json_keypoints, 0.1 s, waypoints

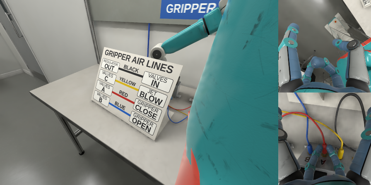R 292 -585 55, -20 -6 -98, 71 -69 -10, 95, tips 0 -95 109, 95 0 109, 0 14 125, -14 0 125. L 416 46 599, 0 0 -100, 0 -100 0, 50, tips 0 32 123, 73 0 123, 0 -32 123, 17 0 79. Base. Head -57 35. Camera 123 -74 414, 44 -69 -58, -84 -54 0
{"right": {"points": [316.0, -577.4, 172.2, 251.2, -544.7, 60.6, 333.5, -624.7, 49.0], "thumb": [0.0, -94.7, 108.7], "index": [95.0, 0.0, 109.1], "middle": [0.0, 14.0, 124.7], "ring": [-14.1, 0.0, 124.6]}, "left": {"points": [416.2, 46.5, 718.6, 415.9, 11.5, 598.6, 416.1, 81.4, 598.6], "thumb": [0.0, 31.6, 123.1], "index": [72.8, 0.0, 123.1], "middle": [0.0, -31.6, 123.3], "ring": [17.1, 0.0, 79.4]}, "base": [0.0, 0.0, 0.000], "head": [-0.999, 0.618]}

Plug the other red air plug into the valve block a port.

{"right": {"points": [316.2, -581.6, 171.3, 256.6, -554.0, 58.9, 328.5, -624.1, 48.9], "thumb": [0.0, -95.5, 108.1], "index": [95.0, 0.0, 109.7], "middle": [0.0, 2.3, 119.1], "ring": [-2.0, 0.0, 118.9]}, "left": {"points": [415.6, 46.2, 719.2, 415.5, 11.2, 599.2, 415.6, 81.3, 599.2], "thumb": [0.0, 31.8, 123.0], "middle": [0.0, -31.3, 123.3], "ring": [17.0, 0.0, 79.4]}, "base": [0.2, 0.0, 0.000], "head": [-0.991, 0.618]}
